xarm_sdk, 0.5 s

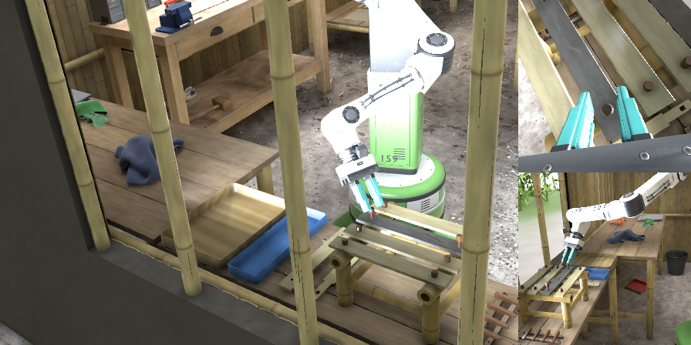R 918 120 225, 41 47 -78, 75 -66 0, 30. Camera 2348 442 1190, -79 -35 -50, -34 93 -11
arm.set_servo_cartesian([917.6, 120.0, 225.2, 179.9, -38.4, 48.8])
arm.set_gripper_position(269)

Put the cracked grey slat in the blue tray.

arm.set_servo_cartesian([943.4, 192.7, 251.1, 179.9, -40.6, 61.9])
arm.set_gripper_position(486)
